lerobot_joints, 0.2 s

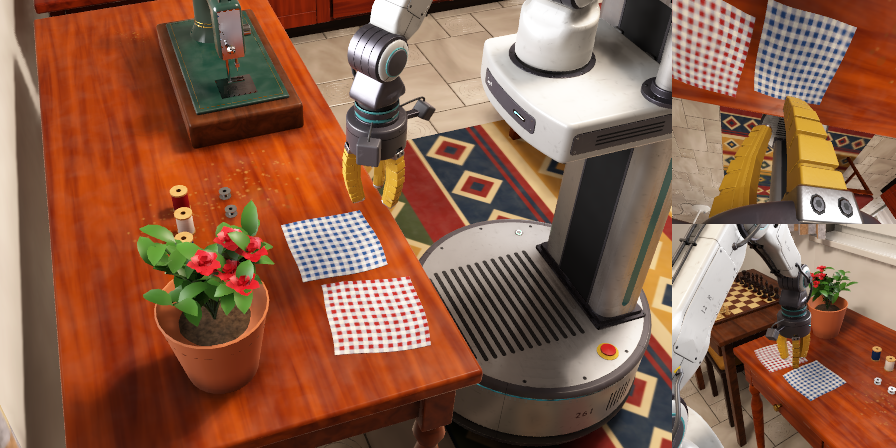R joints -26 45 95 40 -2, 474 203 860, 0 0 -100, 47 -88 0, 35. Torso joints 472. Camera 805 1067 1631, -22 -71 -67, -95 31 -2
{"j1.pos": -26.0, "j2.pos": 45.3, "j3.pos": 95.0, "j4.pos": 39.6, "j5.pos": -2.1, "grip.pos": 34, "t1.pos": 472.4}

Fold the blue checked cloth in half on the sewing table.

{"j1.pos": -25.8, "j2.pos": 47.7, "j3.pos": 96.2, "j4.pos": 36.0, "j5.pos": -2.4, "grip.pos": 45, "t1.pos": 472.4}
